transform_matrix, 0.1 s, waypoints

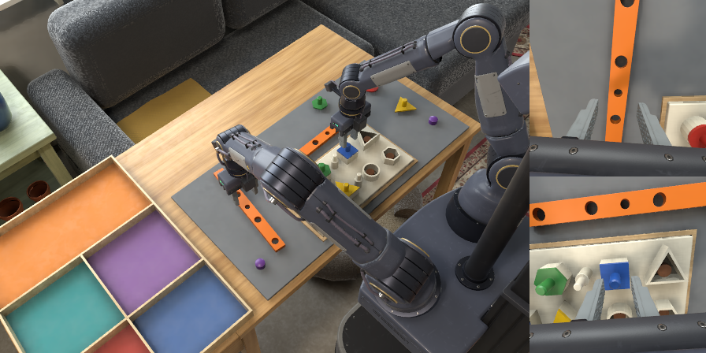R 451 -64 95, 0 0 -100, 0 -100 0, 34. L 517 267 81, 0 -1 -100, -11 -99 1, 50. Base. Camera -159 672 1233, 48 -34 -81, -65 -75 -7
right matrix: 1.000 -0.001 0.002 0.451 -0.001 -1.000 0.001 -0.064 0.002 -0.001 -1.000 0.095; gripper: 0.034
left matrix: 0.994 -0.109 -0.003 0.517 -0.109 -0.994 -0.005 0.267 -0.003 0.005 -1.000 0.081; gripper: 0.050
base: 0.000 0.000 0.000

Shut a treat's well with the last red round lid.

right matrix: 1.000 -0.002 0.005 0.460 -0.002 -1.000 0.006 -0.080 0.005 -0.006 -1.000 0.106
left matrix: 0.994 -0.109 -0.003 0.517 -0.109 -0.994 -0.004 0.267 -0.003 0.005 -1.000 0.081
base: 0.000 -0.001 0.000
